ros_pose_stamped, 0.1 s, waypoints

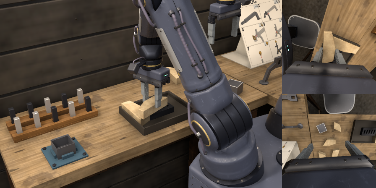R 403 -191 229, 0 0 -100, 0 100 0, 110. L 384 152 98, 0 1 -100, 98 20 0, 40. Base. Camera -380 748 644, 71 -52 -47, -60 -80 -3
right_pose: {position: {x: 0.4029, y: -0.1905, z: 0.2293}, orientation: {x: 0.000, y: -1.000, z: 0.000, w: 0.001}}
right_gripper: {position: 0.1100}
left_pose: {position: {x: 0.3838, y: 0.1518, z: 0.0982}, orientation: {x: -0.634, y: -0.773, z: -0.001, w: 0.004}}
left_gripper: {position: 0.0401}
base: {forward: 0.0000, left: 0.0000, turn_left: 0.000}

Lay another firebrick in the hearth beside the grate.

right_pose: {position: {x: 0.4028, y: -0.1912, z: 0.2292}, orientation: {x: 0.000, y: -1.000, z: 0.000, w: 0.001}}
left_pose: {position: {x: 0.3812, y: 0.1414, z: 0.0958}, orientation: {x: -0.699, y: -0.715, z: -0.001, w: 0.004}}
left_gripper: {position: 0.0281}
base: {forward: 0.0004, left: 0.0003, turn_left: 0.000}
